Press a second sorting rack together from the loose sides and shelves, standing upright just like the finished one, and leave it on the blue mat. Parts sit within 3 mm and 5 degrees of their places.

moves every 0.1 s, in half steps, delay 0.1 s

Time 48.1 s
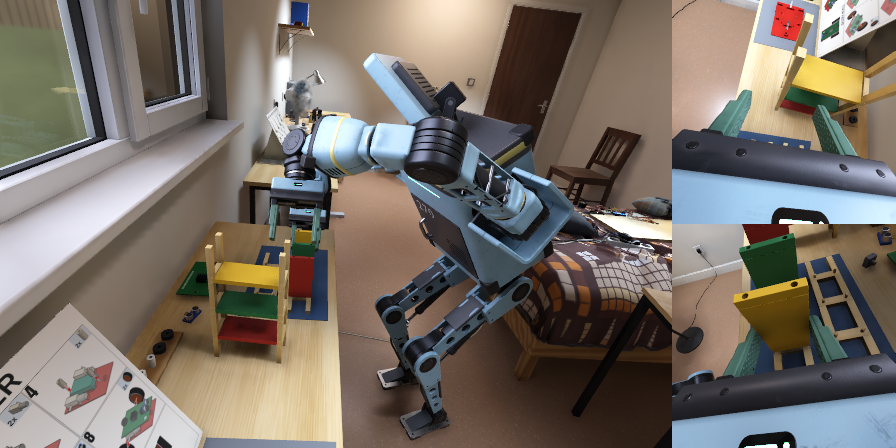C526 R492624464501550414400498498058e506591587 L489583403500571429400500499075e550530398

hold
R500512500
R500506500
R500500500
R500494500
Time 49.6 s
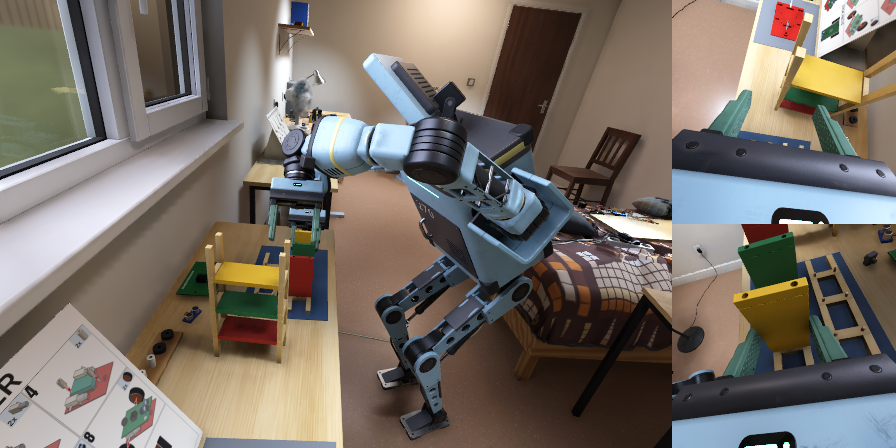C526 R492624464501550414400499498058e506591587 L489583403500571429400500499075e550530398

hold
hold
hold
hold
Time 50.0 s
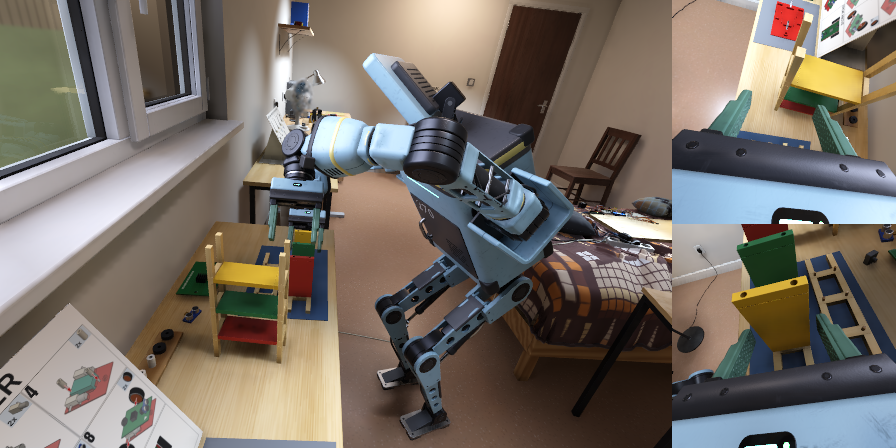C526 R492624464501551414400499498075e506592587 L489584403500571429400500499075e550530398

hold
R499486516 L495510514507500500497
R500470534 L488520528516500501493
R498454556 L482530543526500501500
R493448572 L479538552533500501495
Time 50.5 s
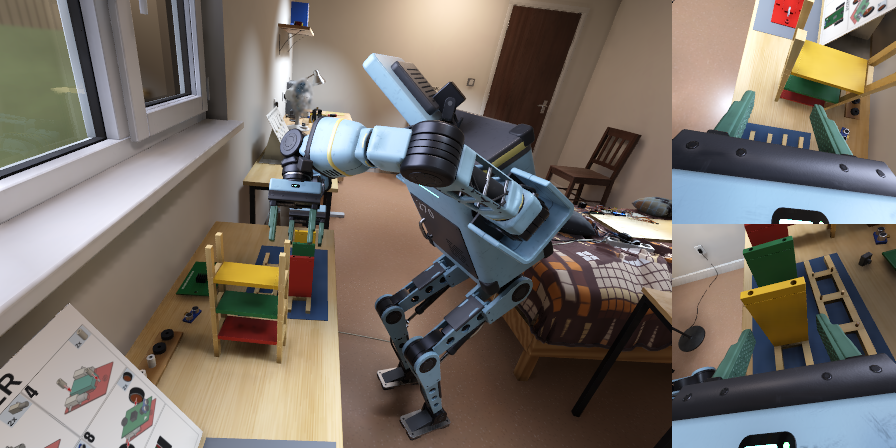C526 R492620469501551414400499498075e507590590 L487586407500576435400499499068e549531398

R484462583 L476544559534500500500
R478480585 L476542562534500500495
R478492568e537482547 L474542563536500501500
R484498546 L474540560536500501495
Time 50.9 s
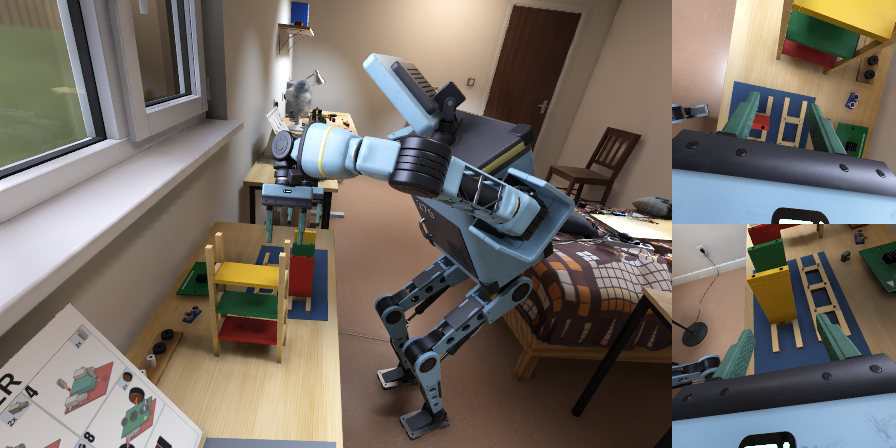C526 R488613487501551414400499499075e516584604 L482595420501590457400500499058e546538400

R492500520 L476542559536500501500e487528507
L477540561536500501495
R500502500 L476538562534500503500
L474540560536500501495
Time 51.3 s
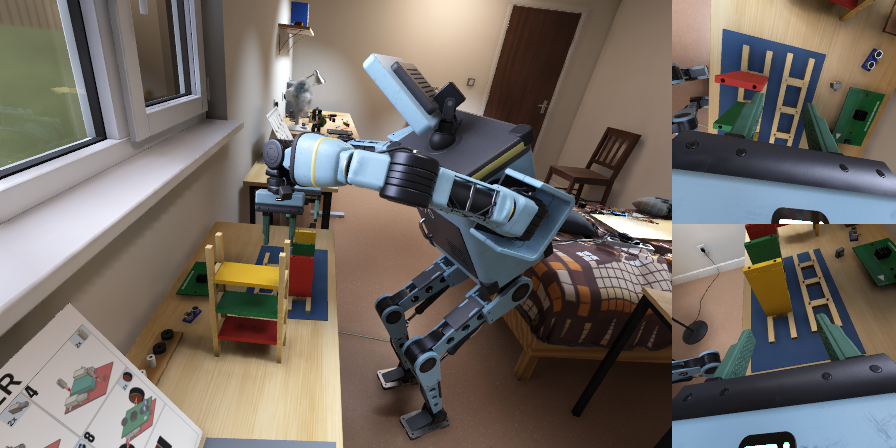C526 R487613491501551414400499498075e519582608 L477604433500598482400500499048e542545401

L474540560536500501500
L476538562536500501495
L476536562536500501500
L476536562536500501495
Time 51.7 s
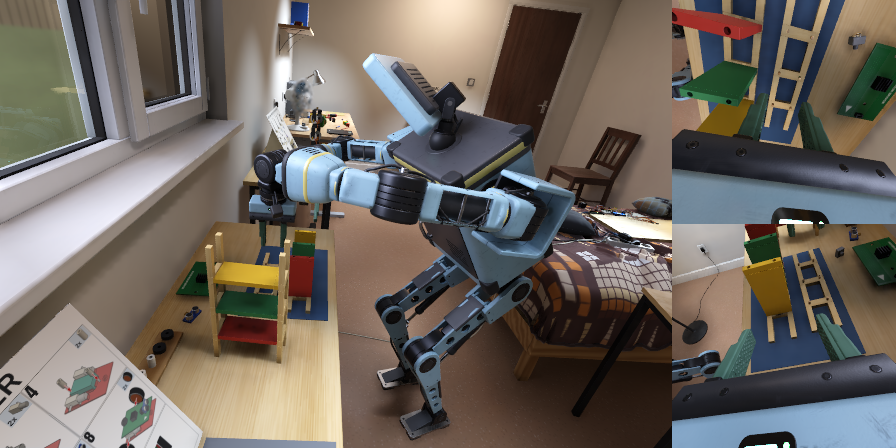C526 R487613491501551414400499498075e519583608 L472612447500600508400500498038e539554403

L476536562536500501500
L476534562536500501495
L476534559536498501500
L478532558533500501500
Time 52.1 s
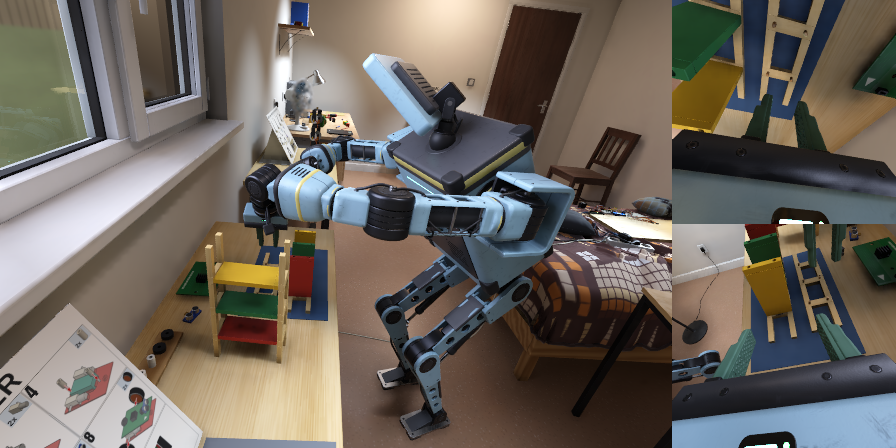C526 R487613491501551414400499498075e519583608 L466620460499594534400500498028e537565407

L483526544526500501500
L488516531518500502500
L493508515
hold
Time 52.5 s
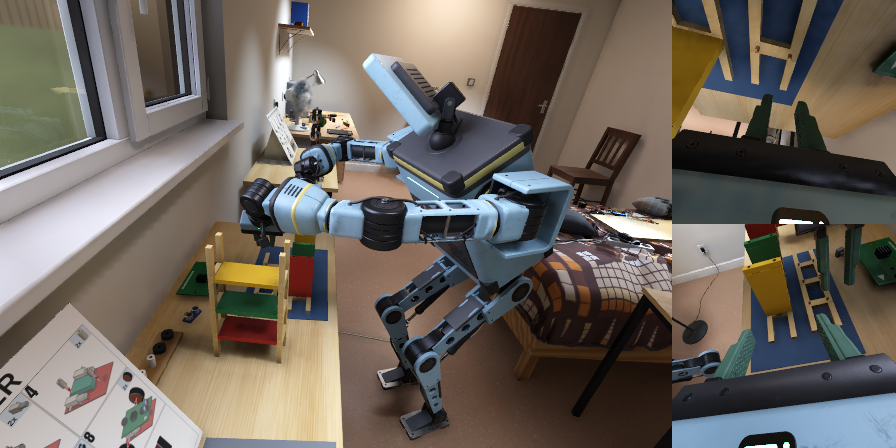C526 R487613491501551414400499498075e519583608 L463625468499587550400500498028e536573412

hold
hold
L501536514
L500572527
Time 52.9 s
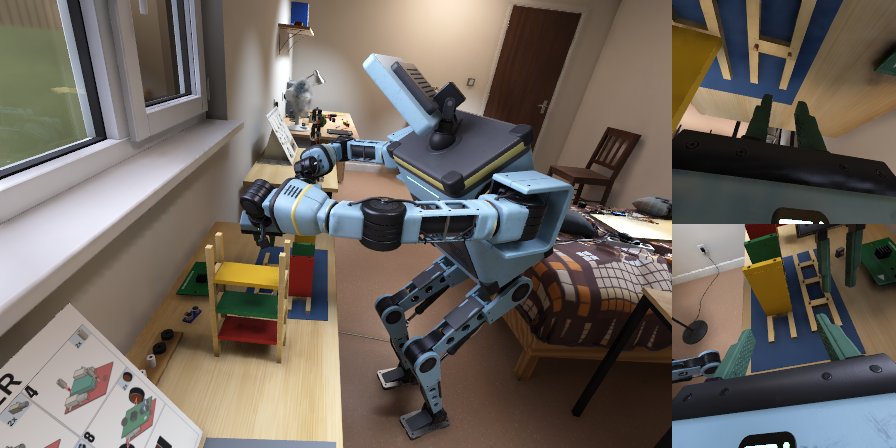C526 R487613491501551414400499498075e519583608 L463626469499587550400500498028e536574413

L502576526
L499552516
L500526507501500502500
hold
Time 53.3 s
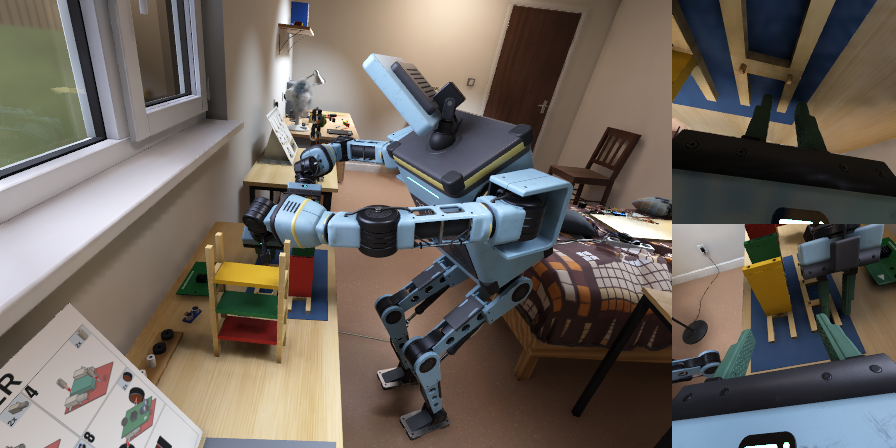C526 R487613491501551414400499498075e519583608 L463640474499587550400500498028e535581419

L499500498
L499500498500500500471
hold
hold
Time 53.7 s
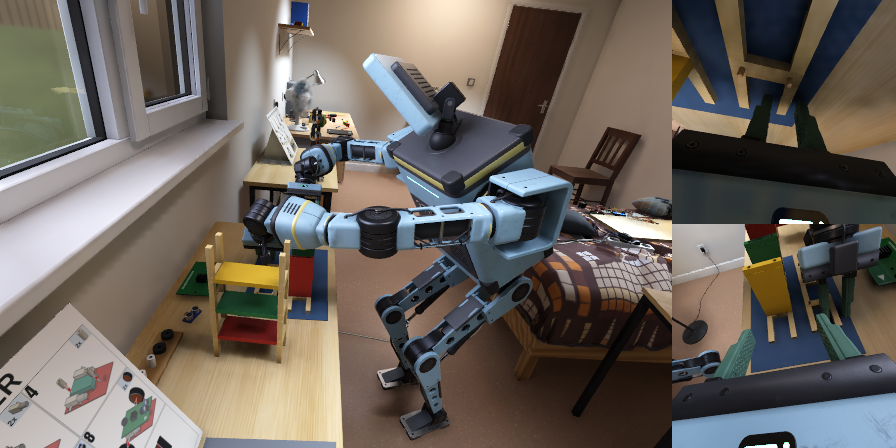C526 R487613491501551414400499498075e519583608 L463640474499587550400500498021e535582419

hold
hold
hold
L500478500
R499496498499500498500 L500450500
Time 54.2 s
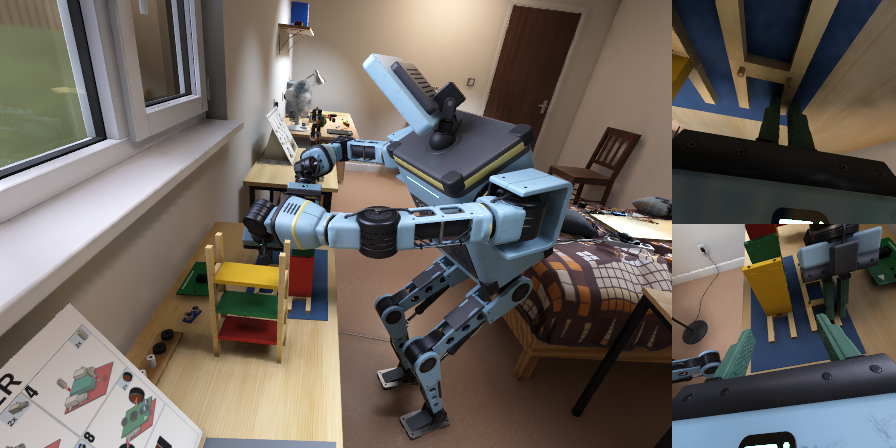C526 R487613491501551414400499498075e519583608 L463640474499587550400500498010e535582419

R495482494497502492500 L500418500
R491466487494504485500 L501400502
R483446480491504474500 L502390499502504506500
R480430475489504468503 L505398496508506514500
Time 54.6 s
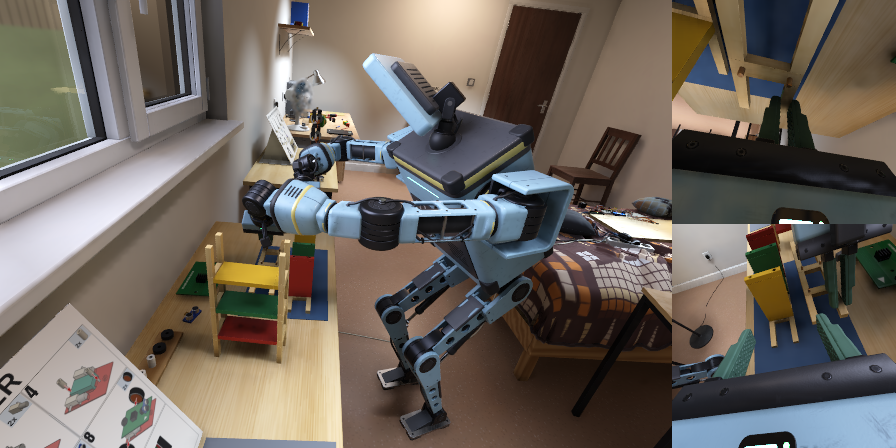C526 R486609489503549413400505500075e518582607 L463624474498587550400499498010e535573416

R477422472490506465500 L506418495512510523500e516464437
R476422470490506463500 L508444494514512529500
R477424472490504463500e471484467 L508460494515514531500
R477426472491502464500 L506468495513514532500
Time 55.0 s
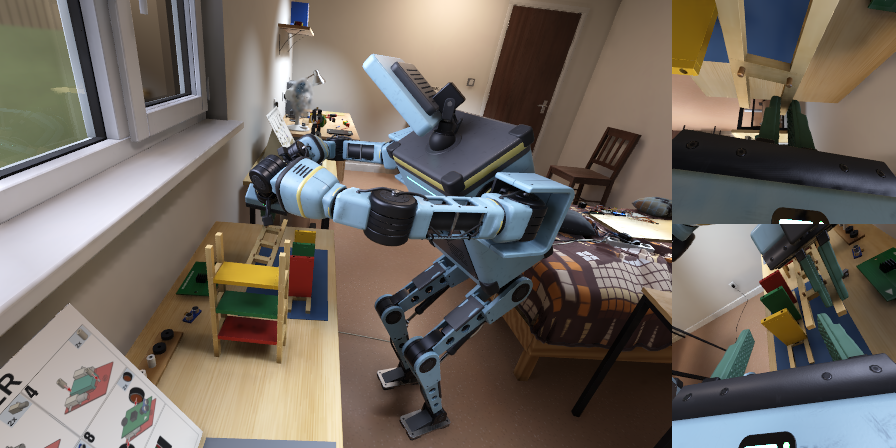C526 R481593484511540409405530502078e512582600 L464606473488582556402483504010e538566403

R477432472493500463500 L508470494512512533500
R477442472495500462500 L508472494512510533500
R477450472495500462500 L507470493511510536500
R477456472493500463500 L507470493510510537500
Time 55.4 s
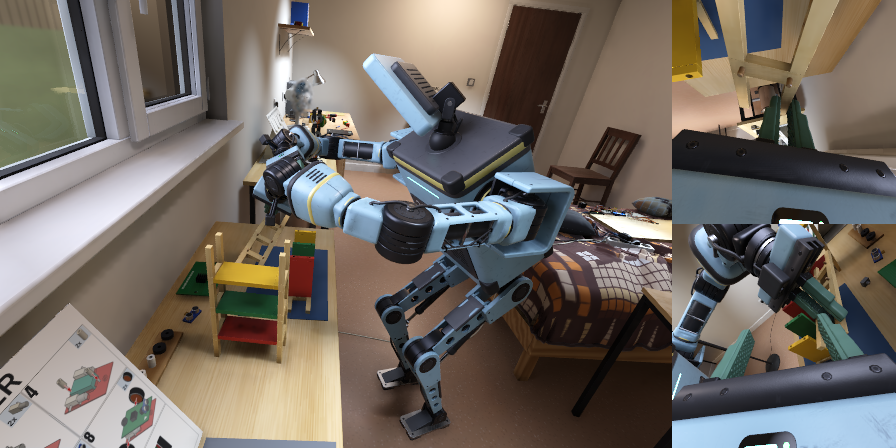C526 R476579478520531407417556500078e506579592 L466599471474571565410458510010e543568391

R476468473495498462500 L507470493509508536500
R477476475495498462500 L508470494509508536500
R478486474495498462500 L510468493507506537500
R477494472496498464500 L509470491505506538500
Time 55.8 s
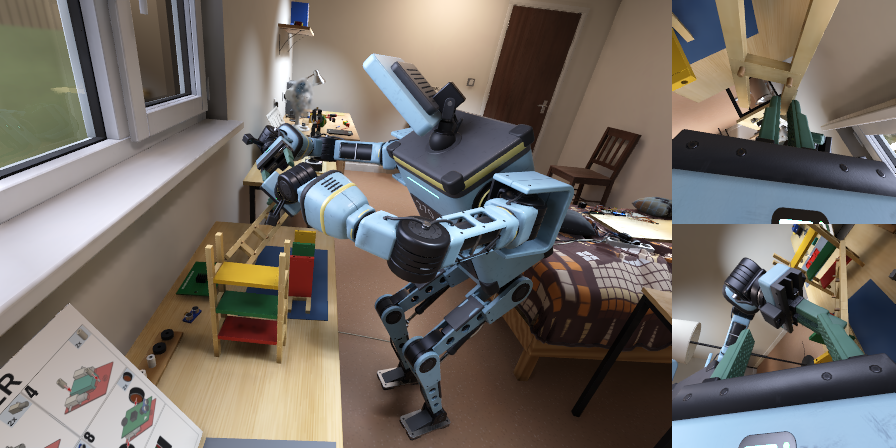C526 R471571472529519406436577496078e501579583 L467593470461557572425434512010e548571382

R476504473497498462500 L509468491505504538500
R476512473497496462500 L507470493504502536500
R477520475497494462500 L509470491503502538500
R478522474497492462500 L509468491503502538500
